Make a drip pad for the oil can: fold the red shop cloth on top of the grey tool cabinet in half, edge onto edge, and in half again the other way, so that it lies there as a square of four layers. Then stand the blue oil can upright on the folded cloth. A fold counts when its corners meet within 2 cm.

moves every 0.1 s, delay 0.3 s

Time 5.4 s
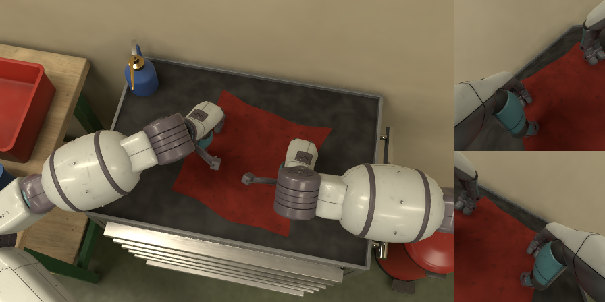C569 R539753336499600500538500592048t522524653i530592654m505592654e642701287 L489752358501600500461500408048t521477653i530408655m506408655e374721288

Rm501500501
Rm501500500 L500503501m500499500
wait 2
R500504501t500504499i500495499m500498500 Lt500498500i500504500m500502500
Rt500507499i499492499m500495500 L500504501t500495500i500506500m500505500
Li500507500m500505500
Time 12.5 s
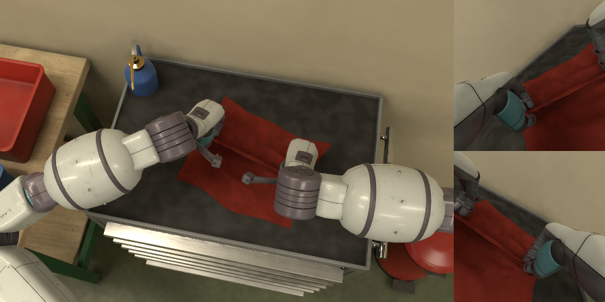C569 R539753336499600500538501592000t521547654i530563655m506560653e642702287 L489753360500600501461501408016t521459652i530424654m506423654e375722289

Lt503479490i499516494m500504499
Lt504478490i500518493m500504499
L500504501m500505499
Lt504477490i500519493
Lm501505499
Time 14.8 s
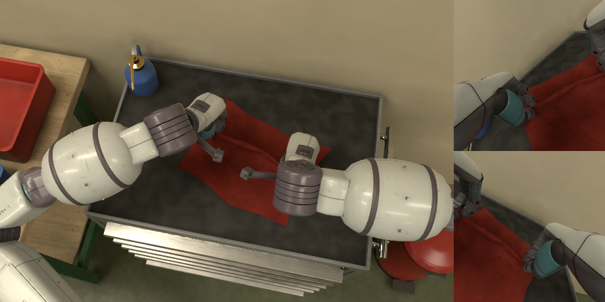C569 R539743336500600500538500592000t521547654i530563655m506560653e641692285 L490743360500600500461500408000t524445650i537432654m506436651e376719291

Lt503474487i494522490
Li498525489
hold
Lm501508496
Li492521490
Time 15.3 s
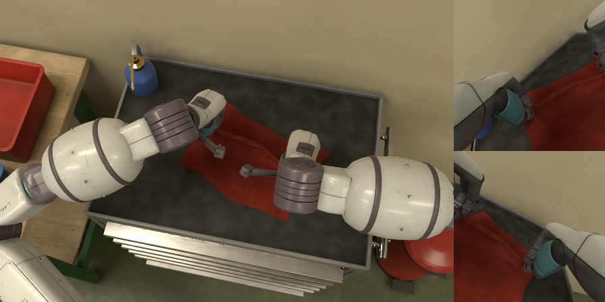C569 R538741336500600500538500592000t521547654i530563655m506560653e641690285 L490741360499600500462499407000t522445650i530429655m506436652e378717292

hold
R502494499500501500500 L503494501500502500500
R506483498500504500500 L508483503500504500500
R510470497500506500500 L515470505500506499500
R514463496500508500500 L520462507500508499500e517483516
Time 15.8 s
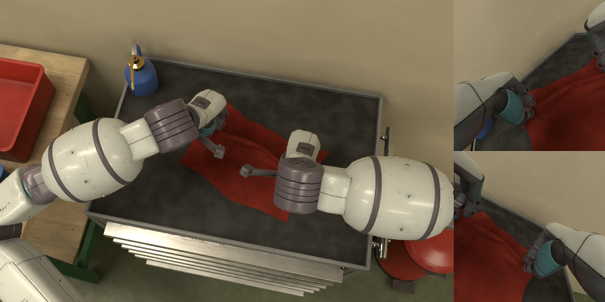C569 R538741336500600500538500592000t521547654i530563655m506560653e641690285 L490741360499600500462499408000t523444650i536432654m506436652e377717292

R516461495500509500500 L524460509501509500500
R517465495500510500500 L528464510501510500500
R519471495499512500500e502482489 L533471511500512500500
R520478496499513500500 L536477513500513499500
R521481496500513499500e502483488 L538482514500513499500
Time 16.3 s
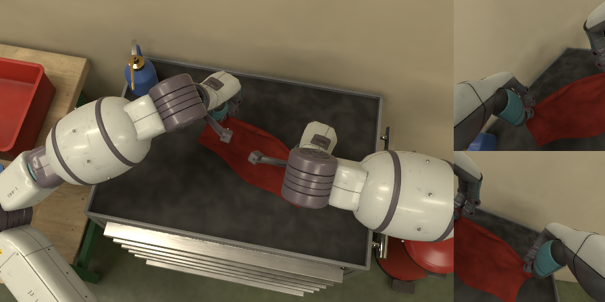C569 R544725334500600500549500587000t521547654i530563655m506560653e642683281 L499725363500600500451500413000t523444650i536432654m506436652e384712299

R521483495500513499500e502478484 L538484513501513500500
R521483495500513499500e503475481 L539483513501513500500t503475488i493522490
R520484495500513500500e502481485 L539483512501513499500
R519488496500513500500 L538487511500513499500
R518492498500512500500 L535492511500512500500t502475488i489517492
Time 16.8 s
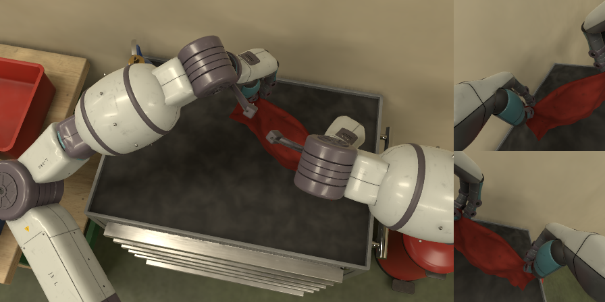C569 R555715333500600500567500574000t521547654i530563655m506560653e644675274 L517714370500600500432500426000t523443650i537432655m506436652e400706311

R517496499499511499500e501493493 L534496510500511500500
R515497499499511499500e500489491 L533498508501511499500i490519491m501509496e529497512
R514497498500511499500e500486489 L533498507501511499500i493522490
R514497499500511500500e501486488 L532497507501511500500i494524489
R515498499500511500500e500486488 L534498507500511500500
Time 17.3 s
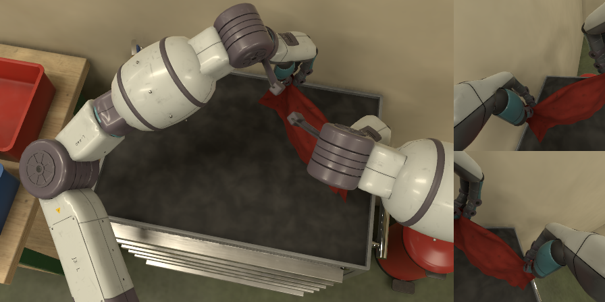C569 R564710331500600499581500558000t521547654i530563655m506560653e646669269 L536709376500600500418500442000t522441650i535432655m505435653e418704320

R516499500500511500500e499487489 L534499508500511500500
R513500499500511499500e498488491 L531501508500510499500m501510495
R509503498500510500500e497490494 L524503506501509499500
R502508496500507500500e497494498 L514508502501507500500
R495512496500504500500 L503512499501504500500
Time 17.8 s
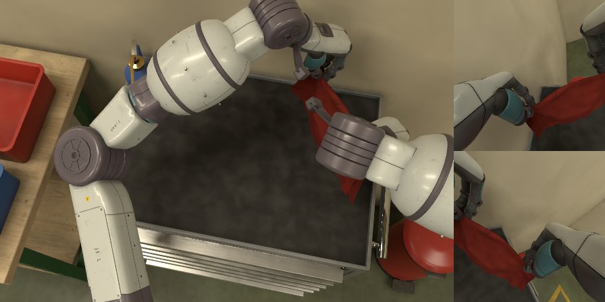C569 R572709331500600500591500542000t521547654i530563655m506559653e646662263 L552709380500600500409499459000t522442650i535431655m506435653e434702326

R490515496 L494514497
R487514496 L488515497
R485514495 L484514496
R482514494 L482515494
R479515493 L479514493
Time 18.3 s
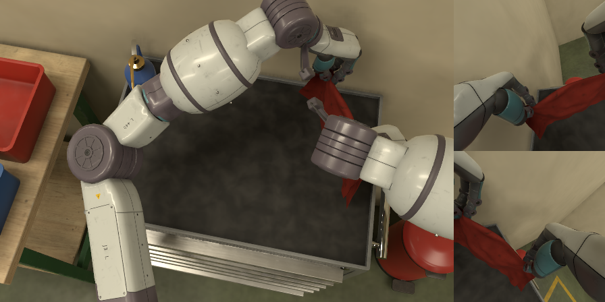C569 R571713329500600500594500533000t521547654i530563655m506559653e644660263 L557713380500600501406500467000t522442650i535431655m505435653e439705328

R477515493500500499500 L477516493499501499500
R476516493e482496513 L476516493
R476518493500500498500 L476518492500500498500
R475520492501500497500 L475520492501500497500
R474523491501500496500 L473523491501500496500e463519486
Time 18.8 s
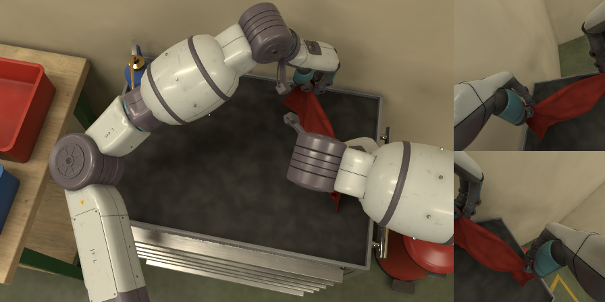C569 R561721325501600500594499533000t522547654i530563655m506559653e639661268 L546721377501600501406501467000t522442650i535431655m505435653e429711326

R472525491501500495500 L472526492501500495500e462521484
R472527491501500495500 L471527492501500495500e462522482
R472527491502500495500 L472528491501500494500e463523480
R472526491502500495500 L473527491501500494500e462521477
R474525491501500495500 L474526491501500495500
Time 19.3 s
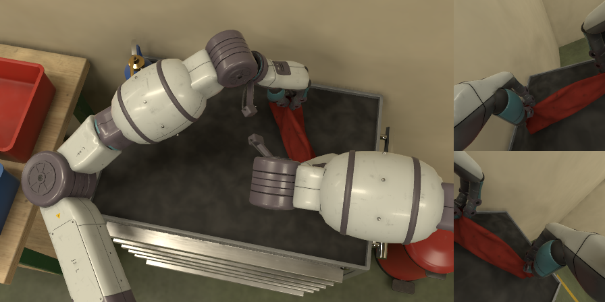C569 R549733321507600502594492533000t522547654i530563655m506559653e627660277 L533732373507600503406508467000t522442650i535431655m505435653e412720319

R476523492501500495500 L476523492501500495500
R480521494501500496500 L479520494501500496500t503475487
R482518494501500497500e471502512 L482518495501501496500
R486514495501500498500 L486514495
L493508497
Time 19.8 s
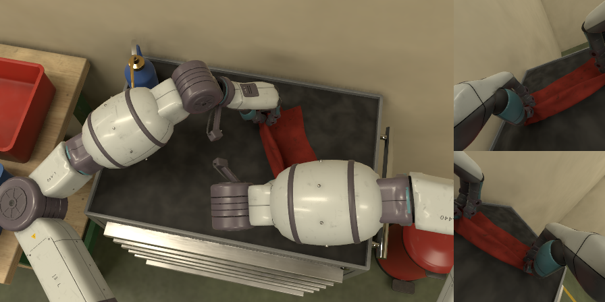C569 R537744317515599505593484533000t522547654i530563655m506559653e609660287 L522744369515599506407516467000t522442650i535431655m505435653e394731308

R498502499 L498502499
hold
L501500500
hold
hold
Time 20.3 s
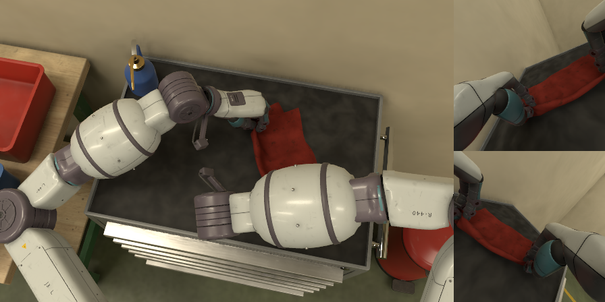C569 R531750315519598506592480533000t521547654i530563655m506559653e600661291 L516749367519598507407520468000t522442650i535431655m505435653e388735303

hold
hold
hold
hold
hold
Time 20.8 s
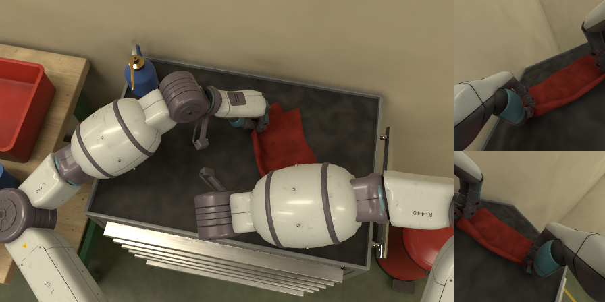C569 R531750315518598506592481533000t521547654i530563655m506559653e600661291 L516749367519598507407520468000t522442650i535431655m505435653e388735303

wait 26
R507493503500500499500 L507494502
R513486505 L514487505500499500500
R519481507 L520481507
R521482506 L521481507
R521482506 L520482507
R520483507 L519484507e519490514
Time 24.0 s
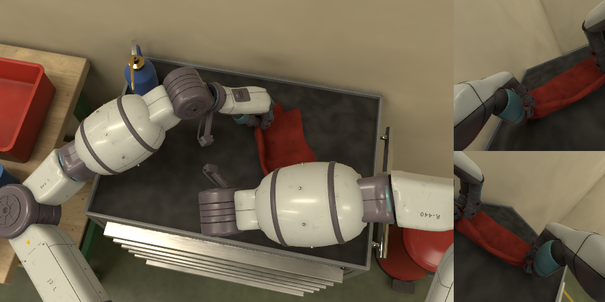C569 R535746316519598506592480533000t521547654i530563655m506559653e602660289 L519746368519598507408520467000t522442650i535431655m505435653e390734305

R519485507 L519485507e517490512
R519486506e516493486 L520485506e518491512
R519485506e515492485 L519485506e518492511
R516486505e513493487 L515486505
R504490501e504495494 L504490502
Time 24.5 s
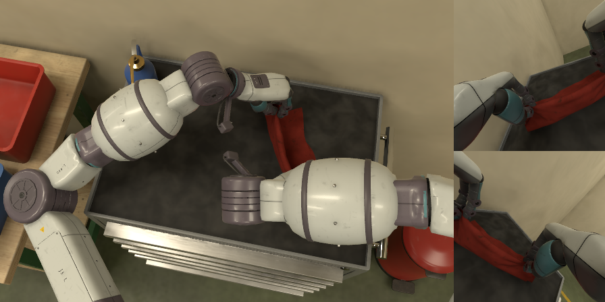C569 R545738320519598506592480533000t521547654i530563655m506559653e613658283 L530738372518598506408520467000t522442650i535431655m505435653e400729312

R492495498e492494500 L492495498
R484499495e485496504 L484499495500500499500
R482500495e484496505 L482500494
R484501495e485497505 L484501494
R486500496 L486501495
